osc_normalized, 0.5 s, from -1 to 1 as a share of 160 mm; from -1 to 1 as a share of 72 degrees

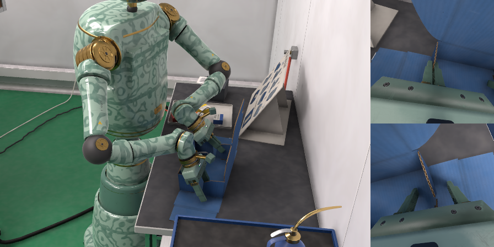R 448 -208 871, 44 7 -89, 16 -99 0, 72. L 412 26 900, 76 13 -64, 18 -98 2, 2. Base. Camera 920 -1424 1912, -36 78 -51, 90 43 3

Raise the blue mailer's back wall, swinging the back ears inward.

[0.001, -0.004, -0.044, -0.007, -0.031, 0.008, -0.23, 0.000, 0.000, 0.000, 0.000, 0.000, 0.000, 0.93, 0.000, 0.000, 0.000]
